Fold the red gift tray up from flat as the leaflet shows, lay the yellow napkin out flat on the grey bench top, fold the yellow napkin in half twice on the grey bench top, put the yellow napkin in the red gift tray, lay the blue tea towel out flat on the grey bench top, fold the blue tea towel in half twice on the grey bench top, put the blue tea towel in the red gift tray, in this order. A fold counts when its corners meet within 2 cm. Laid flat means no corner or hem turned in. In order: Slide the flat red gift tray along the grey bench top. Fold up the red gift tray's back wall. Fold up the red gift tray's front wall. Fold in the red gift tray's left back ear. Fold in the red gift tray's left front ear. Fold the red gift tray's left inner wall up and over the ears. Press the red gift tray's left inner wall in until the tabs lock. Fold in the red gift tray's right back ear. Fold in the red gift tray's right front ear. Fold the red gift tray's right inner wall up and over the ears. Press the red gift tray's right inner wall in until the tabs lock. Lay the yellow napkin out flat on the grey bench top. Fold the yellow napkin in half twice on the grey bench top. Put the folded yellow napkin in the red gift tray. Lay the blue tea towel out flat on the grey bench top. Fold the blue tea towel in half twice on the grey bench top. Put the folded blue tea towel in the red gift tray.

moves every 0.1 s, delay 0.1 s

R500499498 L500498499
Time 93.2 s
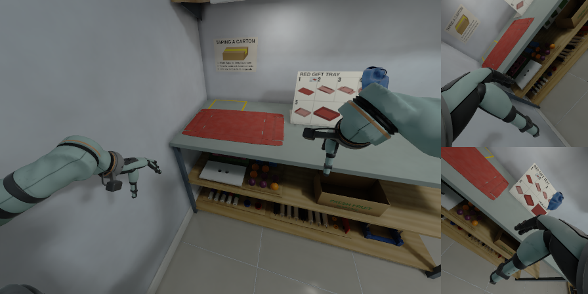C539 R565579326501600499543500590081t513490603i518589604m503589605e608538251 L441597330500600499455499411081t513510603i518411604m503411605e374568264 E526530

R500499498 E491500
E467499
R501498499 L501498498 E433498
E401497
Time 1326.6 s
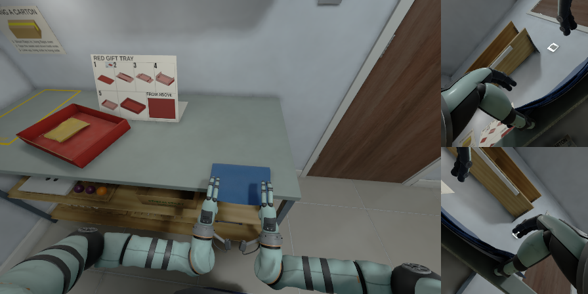C547 R534626313509522597501402522068t513499605i518580606m503579605e597609249 L497626317518523596494597478069t513502605i518420605m503420606e417611270 E508536

R500493497 L500493497
R500494497 L500492497e500497504
R499494498 L500493498
R499495499 L500496499
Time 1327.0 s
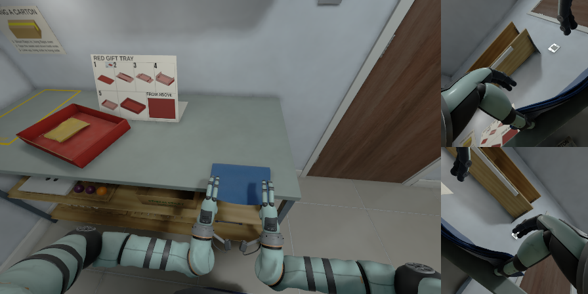C547 R534624312509522597501402522068t513499605i518580606m503579605e598608250 L497623317518523596494597478069t513502605i518420605m503420606e417610272 E508536

R500497499 L500497499
hold
hold
R500496500 L500496500
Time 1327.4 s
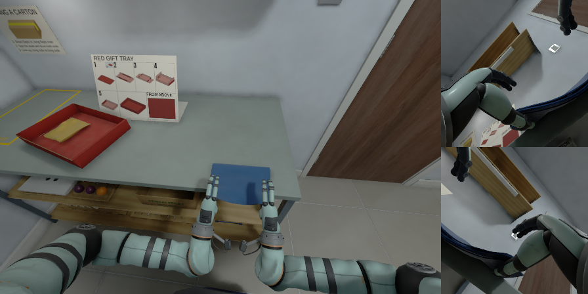C547 R534623312509522597501402522068t513499605i518580606m503579605e598608250 L497623317518523596494597478069t513502605i518420605m503420606e417610272 E508536

R499494500 L500494500
R499495500 L500496500
hold
R500498499
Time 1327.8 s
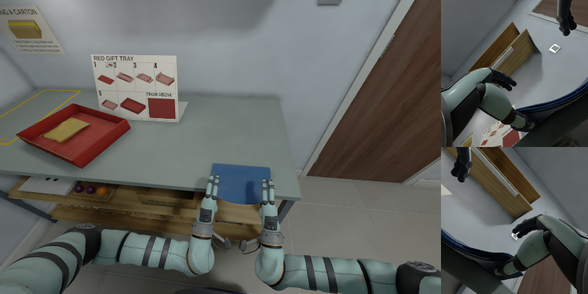C547 R534622313509522597501402522069t513499605i518580606m503579605e598608250 L497622317518522596494597478069t513502605i518420605m503420606e416610272 E508536

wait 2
R500502498t500502500i500499500m501497500 L500502498t500498500i499503500m500502500
R500505498t500507500i500493500m501492500 L500505498t500492500i499509500m500508500
R500506498t500511500i500489500m500488500 L500505498t500489500i500512500m500511500
R500506498t500510500i500490500m500488500 L499505498t500489500i500512500m500512500
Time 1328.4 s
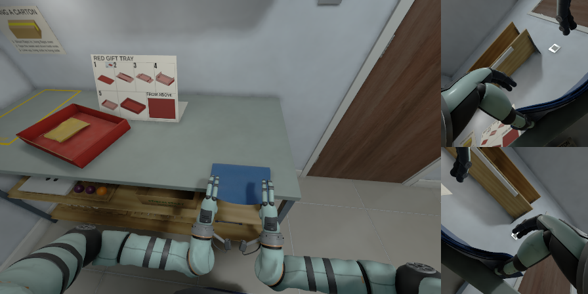C547 R534624312509522597501402522060t513502605i518576606m504575605e597609249 L497623317518522596494597478060t513498605i517426605m503425606e417611271 E508536

R500506497t500510500i500490500m500488500 L499506497t500489500i500512500m500512500
R500505497t500510500i500489500m500489500e497501501 L499506497t500490500i500510500m500512500
R500503498t500510500i500490500m500495500 Lt500490500i500505500m500506500
Rt500508500m500496500 Lt500501500m500501500
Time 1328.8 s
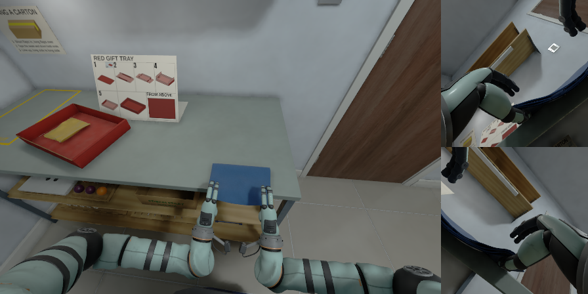C547 R534627311509521597501402521035t513514605i518562606m504560606e596609249 L497626316518522596494597478033t513485605i518440605m503439606e417612270 E508536

Rt500503499i500496499m500497499 Lt500496499i500505499m500503499
Rt500501500i500499500m500498500 Lt500499500i500502500m500502500
Rt500501500 Lt500496499m500502499
L500499499t501490498i500505499m500504499
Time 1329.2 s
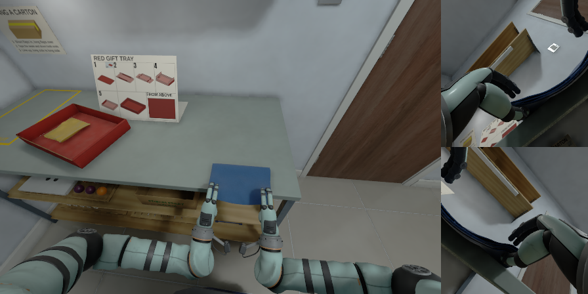C547 R534627311509522597501402522026t513519605i518558605m504557605e596609249 L497626316518523596494597478027t513482604i518443605m503442605e417612270 E508536

Lt500498500i500501500m500501500
Lt500494499i500504499m500503500
Lt499503501i500497501m500498501
hold
Lm500498500
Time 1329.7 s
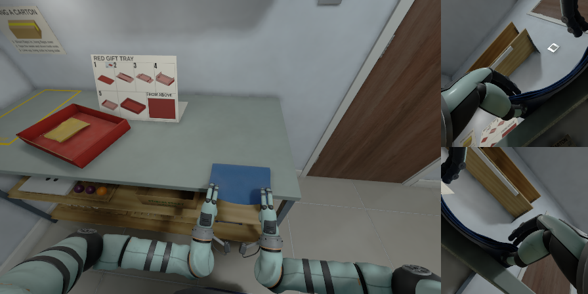C547 R534627311509522597501402522025t513520605i518558606m504558605e596609249 L497626316518523596494597478021t513477604i518445605m503443605e417612270 E508536

hold
Li500499500
Rt500505500i500494500m500496500 L500499499t500496500i500505500m500504500
R500501498t500506500i500493500m500495500 L500501498t500494500i500506500m500505500
R500503497t500506500i500493500m500495500 L500502498i500506500
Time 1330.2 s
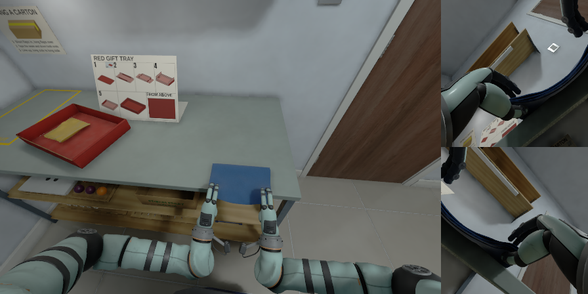C547 R534627311509522597501402522021t513522605i518555606m504556606e596609249 L497627316518522596494597478021t513478604i518445606m503444605e417612270 E508536

R500503497t500506500i500493500m500494500 L500503498t500496500i500506500m500505500
R500502497t500506500i500493500m500494500 L499503498t500496500i500506500m500505500
Rt500506500i500493500m500494500 Lt500496500i500506500m500505500
Rt500506500i500492499m500494500 Lt500496500i500507500m500505500
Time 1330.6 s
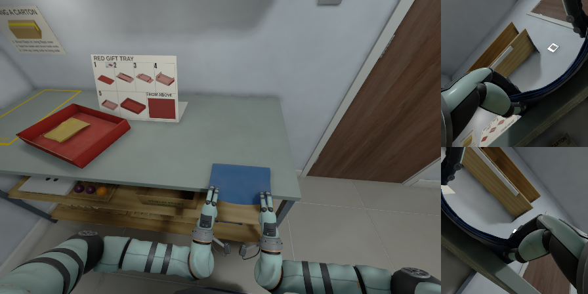C547 R534629310509522597501402522005t513530605i518546606m504548606e596610248 L496628315518522596494597478008t513472605i518453606m503451605e418613269 E508536

Rt500506500i500492498m500494500 L500499499t500495500i500507499m500505500
Rt499508499m500494499 Lt500495500i500507498m500505500
Rt499504499m500493499 Lt500494500i500507498m500506500
Rt500509497m500497498 Lt500498499m500506499
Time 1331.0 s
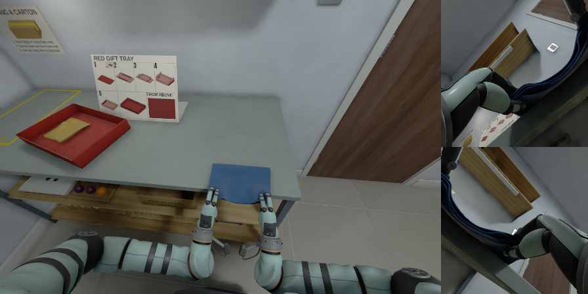C547 R534629310509522597501402522003t513529606i519543606m503545607e596610248 L496628315518522596494597478003t513471606i518457606m503455606e418613269 E508536

Rt501516495i498491496m500494497 Li499502500m500507499
Rt501523492i498487495m501493496 Lt500489497i499505498m500504498
Rt502526490i497485493m501492495 Lt501481495i498508497m501505497
Lt502475492i498512495m501506496
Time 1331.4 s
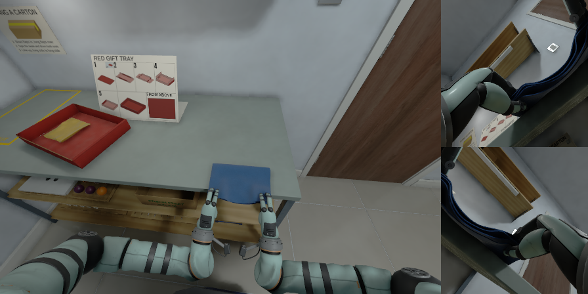C547 R534629310509522597501402522001t514530606i522541605m504545607e596610248 L496628315518523596494597478002t513472606i518458605m503457606e418613269 E508536

Ri494487494m500491495 Lt502475491i498513495
hold
hold
Lt501475490m500509495
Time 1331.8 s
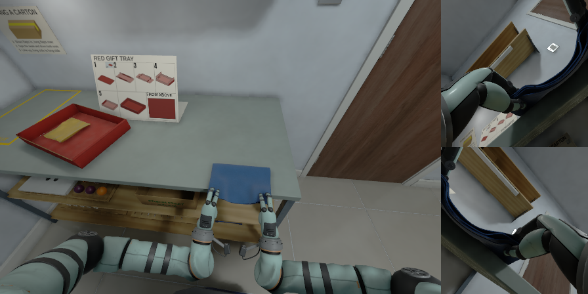C547 R534629310509522597501402522001t513530606i520543606m502545606e596610248 L496628315518523596494597478001t514471606i521459605m504456607e418613269 E508536

hold
Li494511495
hold
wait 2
R500493502495500500500 L501492502495500500500t501475491
